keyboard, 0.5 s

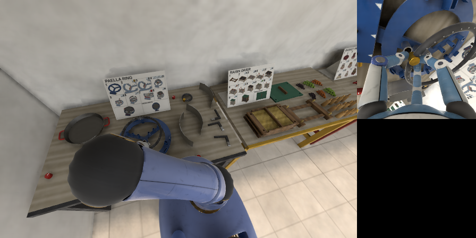R -200 706 298, -11 91 40, -25 -42 87, 16, tips 0 -27 146, 8 8 147, -7 7 147. Base. Camera 808, 0 81 59, 100 0 0

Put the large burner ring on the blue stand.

> d2 f2 w1 index 1 -1 1 middle 0 1 1
